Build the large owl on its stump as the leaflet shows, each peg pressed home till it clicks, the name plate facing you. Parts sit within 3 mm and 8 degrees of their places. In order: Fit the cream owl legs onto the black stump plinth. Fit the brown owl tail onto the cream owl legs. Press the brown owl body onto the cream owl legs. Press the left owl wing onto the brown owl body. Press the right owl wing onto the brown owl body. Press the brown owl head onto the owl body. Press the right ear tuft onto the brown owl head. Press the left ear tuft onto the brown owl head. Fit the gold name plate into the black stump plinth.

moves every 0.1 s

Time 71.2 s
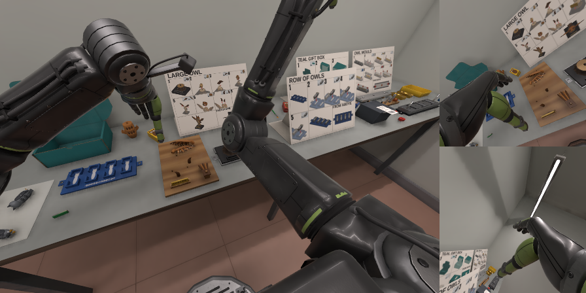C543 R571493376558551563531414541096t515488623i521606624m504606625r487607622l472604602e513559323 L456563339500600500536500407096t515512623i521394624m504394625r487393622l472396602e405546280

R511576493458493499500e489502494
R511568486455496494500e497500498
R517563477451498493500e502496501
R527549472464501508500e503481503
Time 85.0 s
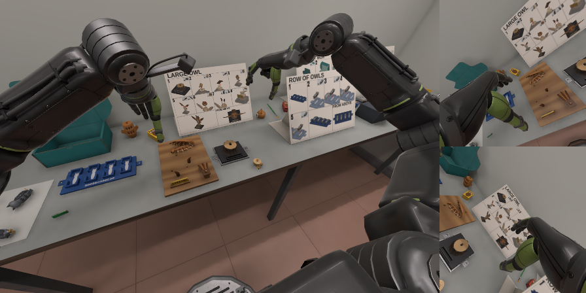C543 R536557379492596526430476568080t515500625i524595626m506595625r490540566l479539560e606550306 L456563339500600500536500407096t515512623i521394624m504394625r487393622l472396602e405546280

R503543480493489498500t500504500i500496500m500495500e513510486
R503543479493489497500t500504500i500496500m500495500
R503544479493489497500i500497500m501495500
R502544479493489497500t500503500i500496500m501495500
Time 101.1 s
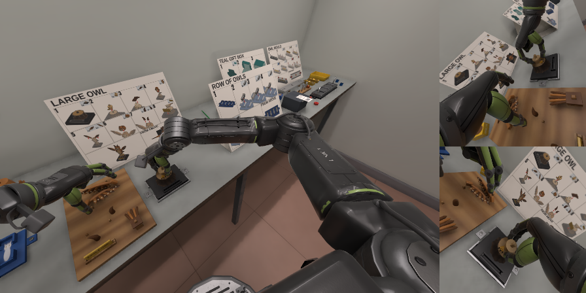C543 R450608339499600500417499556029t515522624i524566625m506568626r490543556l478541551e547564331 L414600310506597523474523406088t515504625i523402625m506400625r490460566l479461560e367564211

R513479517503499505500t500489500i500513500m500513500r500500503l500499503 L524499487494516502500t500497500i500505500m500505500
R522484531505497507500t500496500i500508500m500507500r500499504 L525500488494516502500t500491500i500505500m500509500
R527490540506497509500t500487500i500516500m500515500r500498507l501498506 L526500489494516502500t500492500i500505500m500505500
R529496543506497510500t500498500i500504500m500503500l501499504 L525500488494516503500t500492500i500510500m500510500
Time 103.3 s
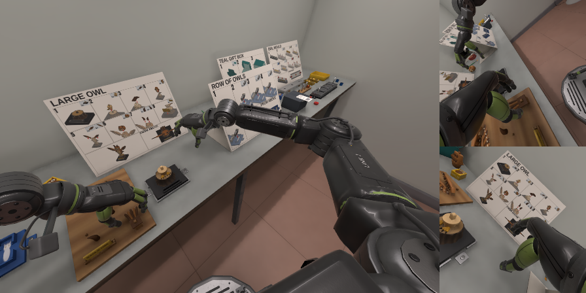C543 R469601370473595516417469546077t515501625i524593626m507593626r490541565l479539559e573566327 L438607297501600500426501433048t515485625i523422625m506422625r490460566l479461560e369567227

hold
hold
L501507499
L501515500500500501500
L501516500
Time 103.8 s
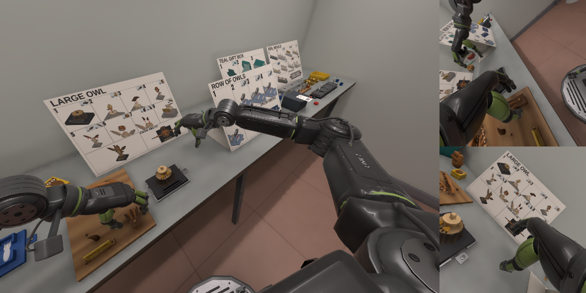C543 R469601370473595516417469546077t515501625i524593626m507593626r490541565l479539559e573566327 L438610297500600500426500433048t515485625i523422625m506422625r490460566l479461560e369569227

L501514499
L501511499
L501507499
L501503499e499498499
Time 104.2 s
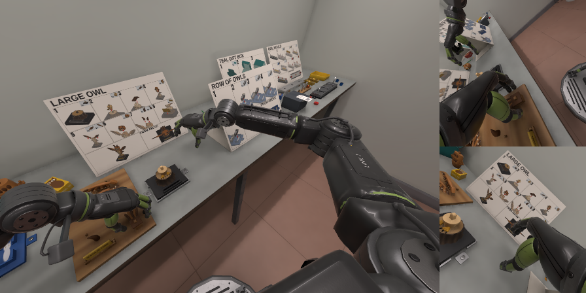C543 R469601370473595516417469546077t515501625i524593626m507593626r490541565l479539559e573566327 L438615297500600499426500433048t515485625i523422625m506422625r490460566l479461560e369571226

hold
L500499500
Lt500494500i500505500m500505500
hold
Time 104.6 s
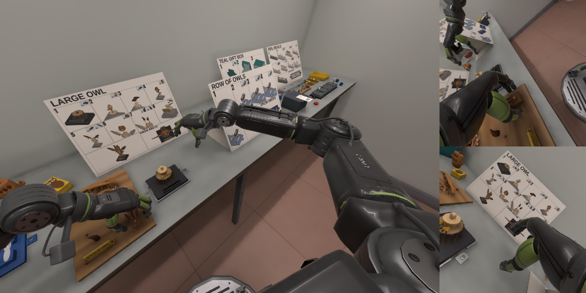C543 R469601370473595516417469546077t515501625i524593626m507593626r490541565l479539559e573566327 L438616297500600500426500433046t515484625i523423625m506423625r490460566l479461560e369570226

Li500505500m500505500
Lt500495500i500505500m500505500
Lt500495500i500505500m500505500
Li500505500m500505500
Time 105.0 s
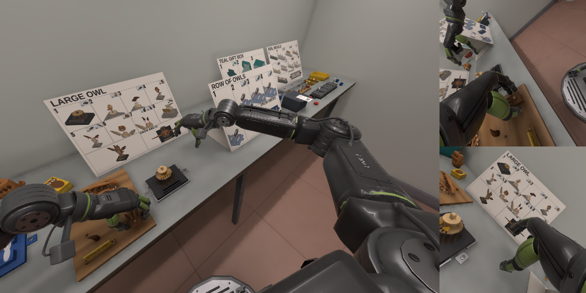C543 R469601370473595516417469546077t515501625i524593626m507593626r490541565l479539559e573566327 L438616297500600500426500433032t515477625i523430625m506430625r490460566l479461560e369570226

Lt500495500i500505500m500505500
Lt500495500i500505500m500505500
Lt500498500i500505500m500505500
Lt500496499i500502499m500501499
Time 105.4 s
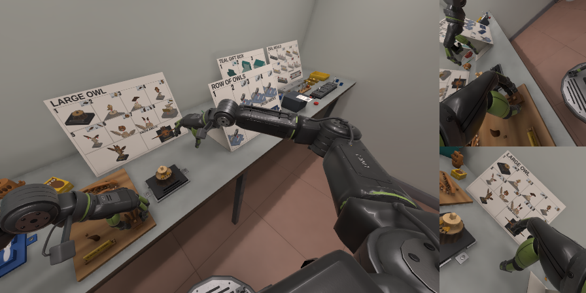C543 R469601370473595516417469546077t515501625i524593626m507593626r490541565l479539559e573566327 L438616297500600500426500433025t515474625i524434626m506434626r490460566l479461560e369570226

Lt500490497i500503498m500503498r500500498l500500498
Lt501485496i499505498m500505497r500500497l501500497
Li499506499r500500497
Li499507499m500506498r500500497l501499497
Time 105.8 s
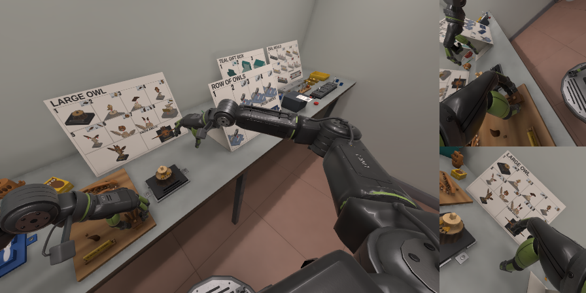C543 R469601370473595516417469546077t515501625i524593626m507593626r490541565l479539559e573566327 L438616297500600500426500433024t515472624i524434625m506434625r490460564l479461557e369570226

Lr500500497
Lr500500497l500500498
Li499507498r500500497l500500498
L500497499
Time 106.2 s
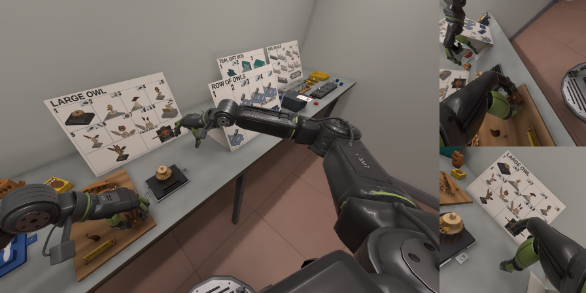C543 R469601370473595516417469546077t515501625i524593626m507593626r490541565l479539559e573566327 L438616297500600500426500433024t515473624i524434626m506434625r490460560l479460555e369570226

L501488499r500499497l500499498
L501479502
L504474515
L508474530500500499500r500499498l500499498
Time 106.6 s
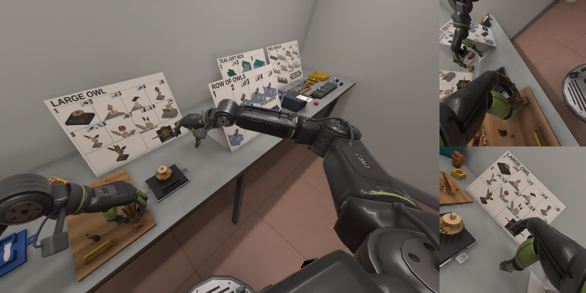C543 R469601370473595516417469546077t515501625i524593626m507593626r490541565l479539559e573566327 L439608300500600500426500433023t515473624i523435625m506434625r490459558l479459553e370568230

L511478541499500498500
L511483546499499498500
L511486548500499498500r499498499
L511488547500500498500
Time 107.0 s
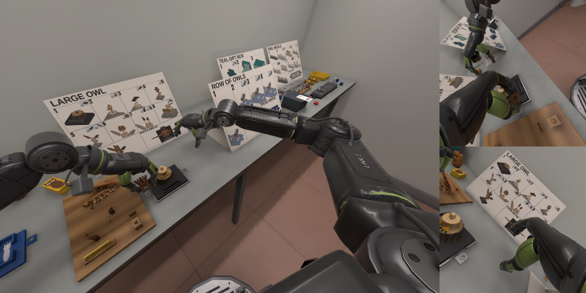C543 R469601370473595516417469546077t515501625i524593626m507593626r490541565l479539559e573566326 L443601319504600498426501433023t515473624i523435625m506434625r490458556l478458551e376568248

L511491542500500498500e520495535
L509495534
L506500525500499499500
L504504516
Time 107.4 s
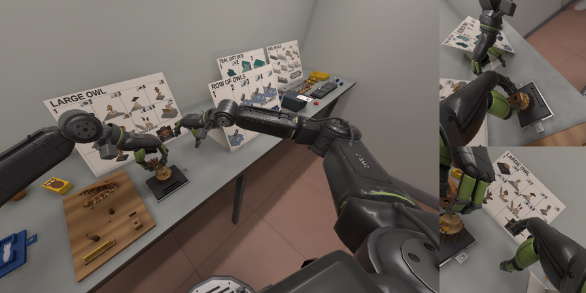C543 R469601370473595516417469546077t515501625i524593626m507593626r490541565l479539559e573566326 L447599334506600497426502433023t515473624i523435625m506434625r490457556l478458551e384566261

L501506508
L500507502
hold
L500501498
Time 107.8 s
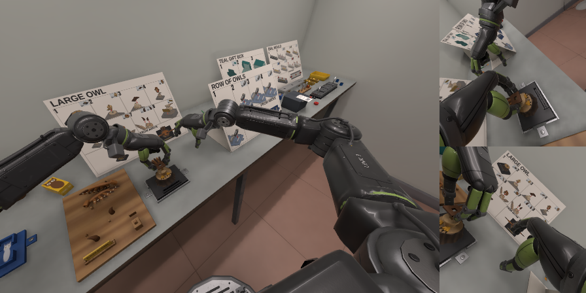C543 R469601370473595516417469546077t515501625i524593626m507593626r490541565l479539559e573566326 L448602338506600497426503432023t515473624i523435625m506434625r490457556l478458551e386568263

hold
hold
hold
L500501500501500500500
L500503500501500501500
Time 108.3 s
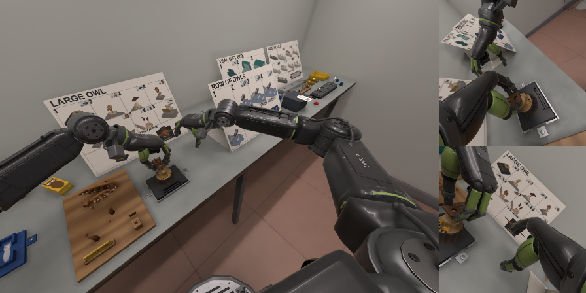C543 R469601370473595516417469546077t515501625i524593626m507593626r490541565l479539559e573566326 L448602338506600497427503432023t515473624i523435625m506434625r490457556l478458551e386568262

L500503500
Lt502487497
L501500499
L501501499
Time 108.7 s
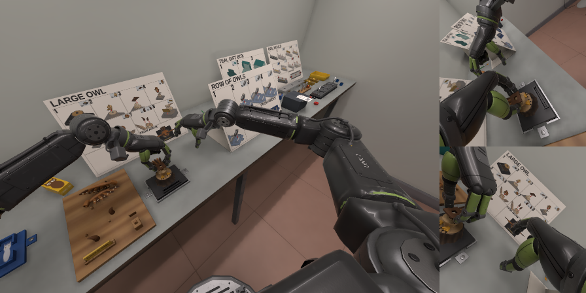C543 R469601370473595516417469546077t515501625i524593626m507593626r490541565l479539559e573566326 L448603338505600498427503432023t516473624i523435625m506434625r490457556l478458551e386569262

L500502499
L500502499
L500501499
L500501499
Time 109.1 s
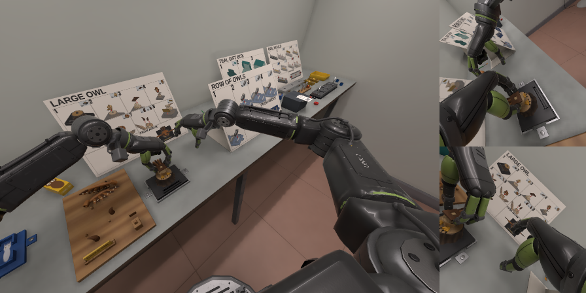C543 R469601370473595516417469546077t515501625i524593626m507593626r490541565l479539559e573566326 L448605338505600498427503432023t516473624i523435625m506434625r490457556l478458551e386569262

L500502499
L500502499
L500502499
L500502498
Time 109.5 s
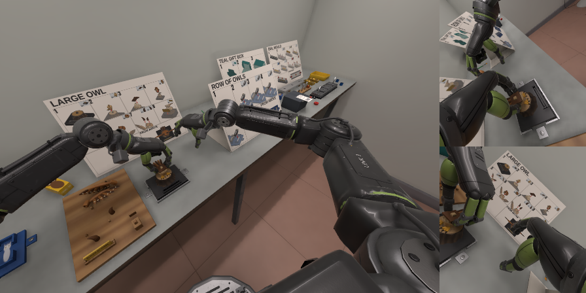C543 R469601370473595516417469546077t515501625i524593626m507593626r490541565l479539559e573566326 L448606338505600498427503432023t516473624i523435625m506434625r490457556l478458551e386570262

L500502498
L500502499
L500502499
L500499499
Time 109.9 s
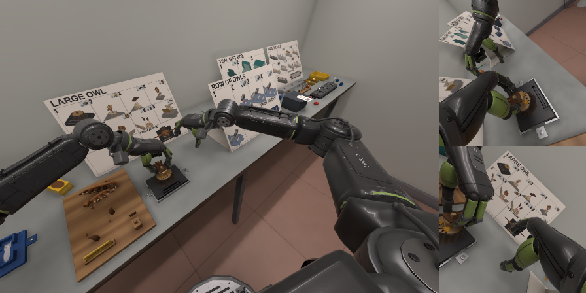C543 R469601370473595516417469546077t515501625i524593626m507593626r490541565l479539559e573566326 L448607338505600498427503432023t516473624i523435625m506434625r490457556l478458551e386570262

hold
hold
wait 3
Lt501491498i500505499m500504499
Lt500497500i500501500m500501500
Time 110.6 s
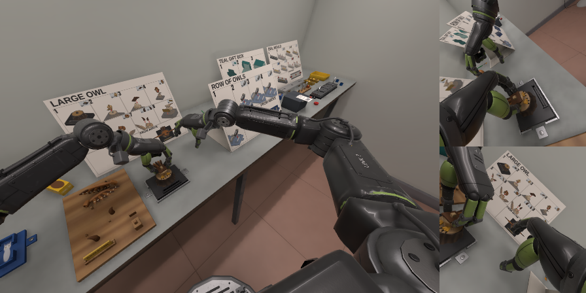C543 R469601370473595516417469546077t515501625i524593626m507593626r490541565l479539559e573566326 L448606338505600498427503432024t516473624i524434626m506434625r490457556l478458551e386570262

Lt500501500i500499500m500499500
Lt500503500i500497500m500497500
Lt500505500i500494500m500495500
Lt500507500i500493500m500493500r500501502l500501501
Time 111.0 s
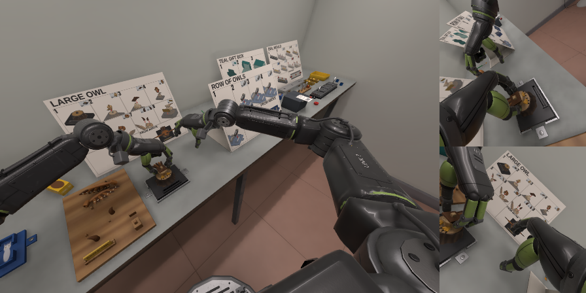C543 R469601370473595516417469546077t515501625i524593626m507593626r490541565l479539559e573566326 L448607338505600498427503432032t516477625i524430626m507430625r490457556l478458551e386570262

Lt500505500i500495500m500496500r500502506l501502505
Lt500502500i500498500r500502504l500502504
Lr500501507l501502504
Ll501502503
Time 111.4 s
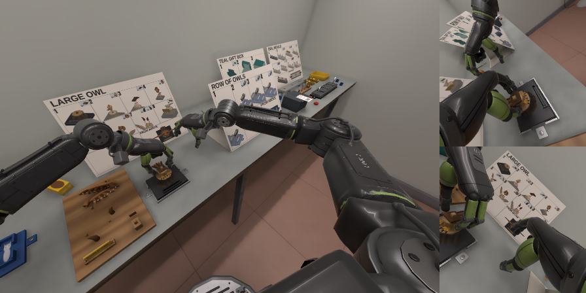C543 R469601370473595516417469546077t515501625i524593626m507593626r490541565l479539559e573566326 L448607338505600498427503432039t515480625i524426626m507427625r490459563l478461556e386570262

Lr500501505l501501503
Lr500500502
L500496499
L499487499501499500500l500499501
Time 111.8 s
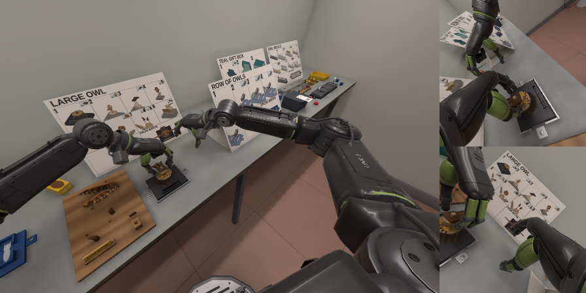C543 R469601370473595516417469546077t515501625i524593626m507593626r490541565l479539559e573566326 L448605338505600498427503432039t516480625i524426626m507427625r490460566l479462558e386570262

L496478498501497500500i500499500m500499500
L484478496500491500500
L474483495500486500500t499502500m500498500l500500501
L468490494500483500500i500499500
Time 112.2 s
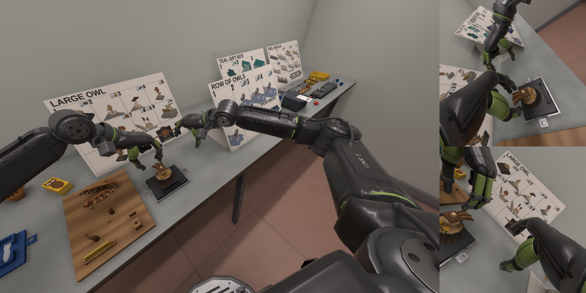C543 R469601370473595516417469546077t515501625i524593626m507593626r490541565l479539559e573566326 L439597337506600500438503421041t515481625i524425626m507425625r490459566l478461559e382566258

L466494494500482501500t500502500i500498500m500498500
L466496494500481501500
L467497493500481501500t500502500i500498500m500498500
L466498493500482501500e489495480
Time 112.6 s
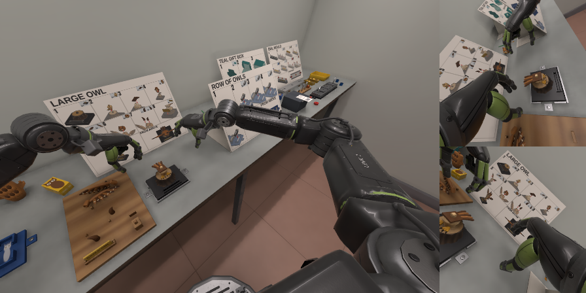C543 R469601370473595516417469546077t515501625i524593626m507593626r490541565l479539559e573566326 L424596334505600501464503407045t515483625i524423626m507423625r490459566l478461560e376565249

L466498494500482500500t500502500i500498500m500498500e490493481
L466498494500481500500
L467498494500482501500t500502500i500498500m500498500
L467497494500482501500
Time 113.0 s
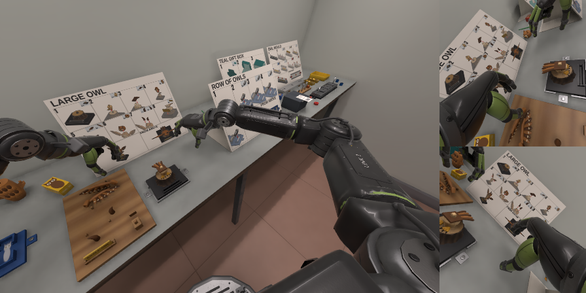C543 R469601370473595516417469546077t515501625i524593626m507593626r490541565l479539559e573566326 L409596332504600503491503400049t515485625i524421626m507421626r490459566l478461560e372562241

L467497495500481501500t500502500i500498500m500498500
L466497495500481501500
L467497495500482501500t500502500i500498500m500498500
L466498494499482501500
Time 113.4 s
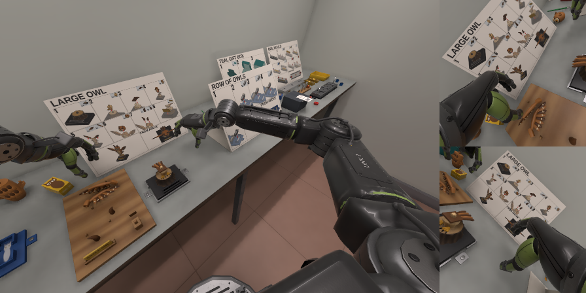C543 R469601370473595516417469546077t515501625i524593626m507593626r490541565l479539559e573566326 L394595330502600503520503402053t515487625i524419626m507419626r490459566l478461560e370561235

L466497495499481500500t500503500i500498500m500498500
L466497495500481500500
L467497495500482501500t500502500i500498500m500498500
L467497494499482501500
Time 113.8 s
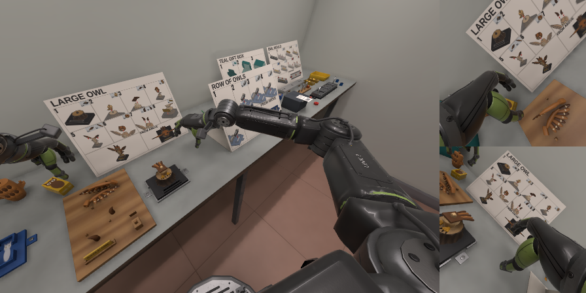C543 R469601370473595516417469546077t515501625i524593626m507593626r490541565l479539559e573566326 L378594329502600503547502412057t515489625i524417626m507417625r490459566l478461560e369561233

L467497494499481501500t500502500i500498500m500498500e499494498
L467497495500481501500
L467497495500482501500t500502500i500498500m500498500
L467497495499482500500
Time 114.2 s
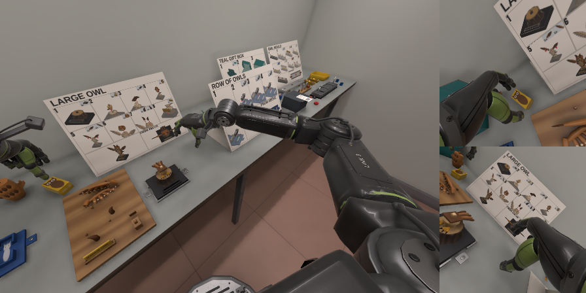C543 R469601370473595516417469546077t515501625i524593626m507593626r490541565l479539559e573566326 L365593327500600503568502426060t515491625i524416626m507415625r490459566l478461560e369559232

L467497495499481500500t500502500i500498500m500498500
L467497495500481501500
L467497495500481501500t500503500i500498500m499498500
L467497495499482501500
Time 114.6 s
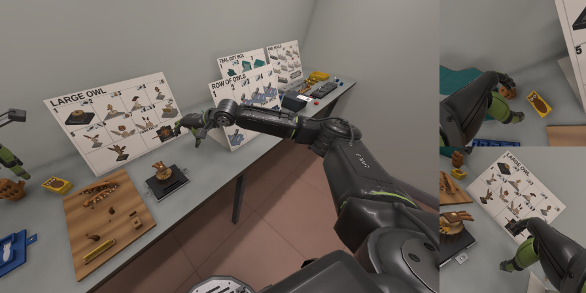C543 R469601370473595516417469546077t515501625i524593626m507593626r490541565l479539559e573566326 L348593325500600502588501452065t515493625i524413626m506413625r490459566l478461560e370558235

L467497495499482501500t500502500i500498500m500498500
L467497494500481501500
L468498495500482500500t500502500i500498500m500498500
L472499496500484500500e506494516
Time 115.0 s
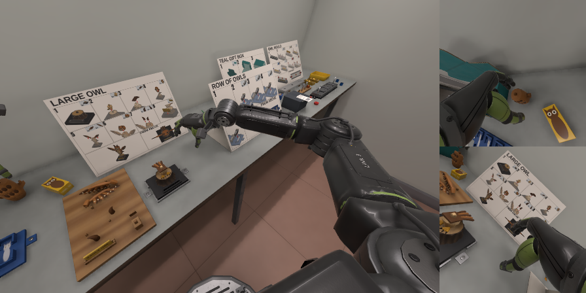C543 R469601370473595516417469546077t515501625i524593626m507593626r490541565l479539559e574566326 L333592323500600501597500478069t515495625i524411626m506411625r490459566l478461560e372558241

L477501496500486501500
L483504497500490501500
L489509497499494501500
L495509498500497501500
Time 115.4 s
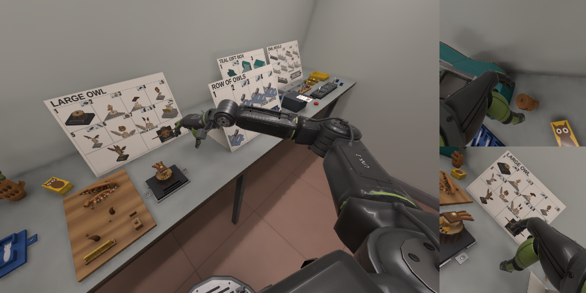C543 R469601370473595516417469546077t515501625i524593626m507593626r490541565l479539559e574567326 L325596321499600500600501491070t515496625i524411626m506411625r490459566l478461560e374557246

L500507499
L501503499500500500500
hold
hold
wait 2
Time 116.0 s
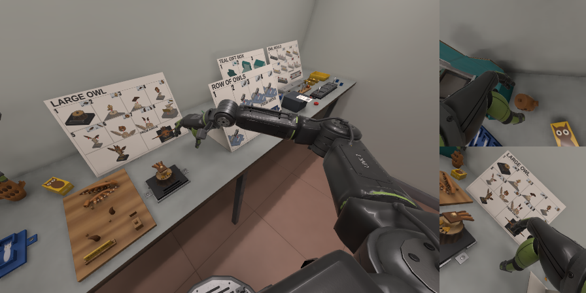C543 R469601370473595516417469546077t515501625i524593626m507593626r490541565l479539559e574567326 L325598321500600500600500492070t515496625i524411626m506411625r490459566l478461560e374558246

hold
L502498500
hold
L502498499
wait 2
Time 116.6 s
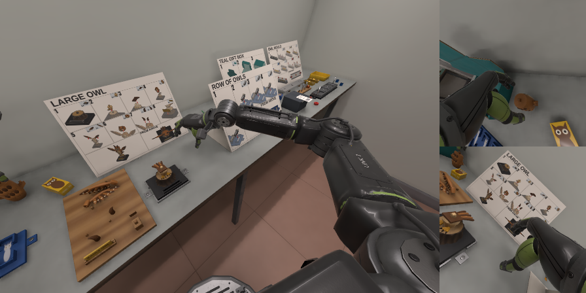C543 R469601370473595516417469546077t515501625i524593626m507593626r490541565l479539559e574567326 L326597322499600500600501492070t515496625i524411626m506411625r490459566l478461560e374558246

L501500499
L500508499
L499516499500501500500
L500518499
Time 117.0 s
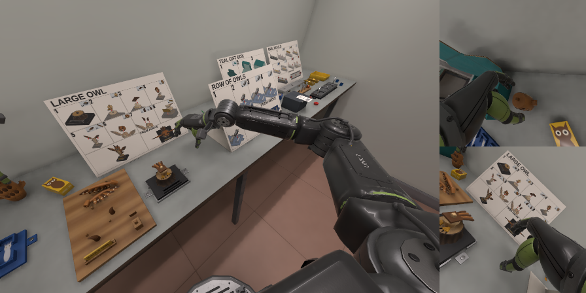C543 R469601370473595516417469546077t515501625i524593626m507593626r490541565l479539559e574567326 L325600321500600500600500491070t515496625i524411626m506411625r490459566l478461560e374560246

L500517499
L501513499
L501508499
L501503499
